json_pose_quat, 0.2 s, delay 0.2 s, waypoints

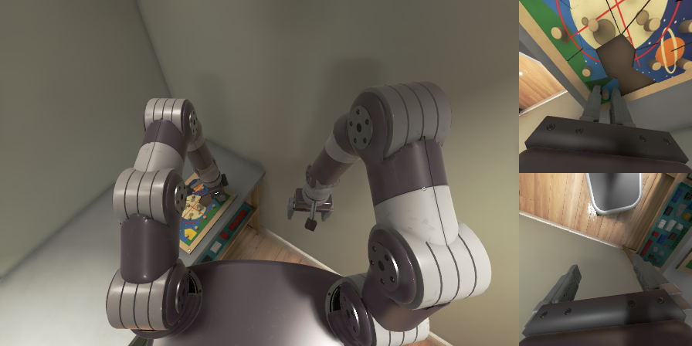R 328 -124 922, 0 0 -100, 0 100 0, 94. L 453 180 789, 5 -11 -99, 93 36 1, 20. Base. Camera 14 5 1608, 56 3 -83, 6 -100 0
{"right": {"position": [0.328, -0.124, 0.922], "rotation": [0.001, 0.000, -1.000, 0.000], "gripper": 0.094}, "left": {"position": [0.453, 0.180, 0.789], "rotation": [0.049, 0.566, 0.822, -0.030], "gripper": 0.020}, "base": [0.000, 0.000, 0.000]}

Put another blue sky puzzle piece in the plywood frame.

{"right": {"position": [0.328, -0.123, 0.923]}, "left": {"position": [0.453, 0.180, 0.795], "rotation": [0.050, 0.570, 0.820, -0.029], "gripper": 0.021}}
